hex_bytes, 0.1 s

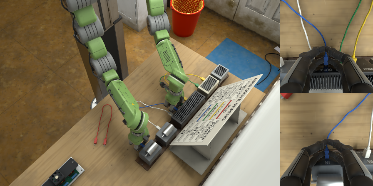R -39 1190 454, -1 100 1, 66 0 75, 0, tips 19 -2 146, 18 7 147, -18 12 146, -18 -10 146. L 134 1190 652, -1 100 2, 69 0 72, 0, tips 18 1 146, 18 -8 147, -18 -12 145, -18 10 145. Base. Camera 1240, -3 85 52, 100 3 0

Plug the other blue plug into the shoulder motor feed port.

800800800800800800FFF8008008008008008008008008008008008007FD800804800800800FFF800800800800800800800800800800800800800800800
